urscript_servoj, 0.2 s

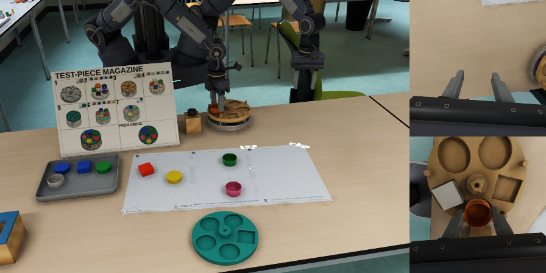R joints -44 70 10 84 -32 46 -28, 353 186 84, 0 0 -100, 97 23 0, 48. L joints 27 33 -9 83 -15 54 -47, 450 491 170, -1 0 -100, -35 -94 0, 49. Torso joints 530. Base. Camera 1547 -141 722, -83 19 -53, 24 97 -3
servoj([-0.7594, 1.2256, 0.1762, 1.4673, -0.5647, 0.8062, -0.4935]) # right
rq_move(144) # right
servoj([0.4762, 0.5740, -0.1492, 1.4470, -0.2581, 0.9455, -0.8135]) # left
rq_move(140) # left
set_torso([0.530])
set_base([0.000, 0.000, 0.0000])

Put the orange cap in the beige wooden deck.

servoj([-0.7552, 1.2306, 0.1738, 1.4659, -0.5672, 0.8015, -0.4963]) # right
rq_move(150) # right
